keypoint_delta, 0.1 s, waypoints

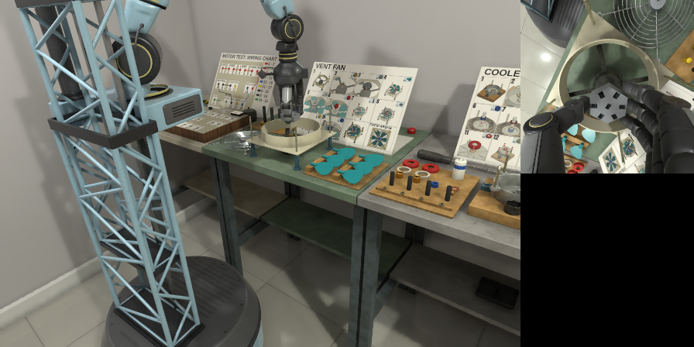R 74 371 1195, -1 100 3, 21 -3 98, 56, tips 0 -39 176, 30 34 178, 0 40 179, -30 34 177. Camera 1322, -4 45 89, 100 8 0

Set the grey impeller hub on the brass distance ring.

R499501505506498511499501481t500508499i500499500m500491499r500498500
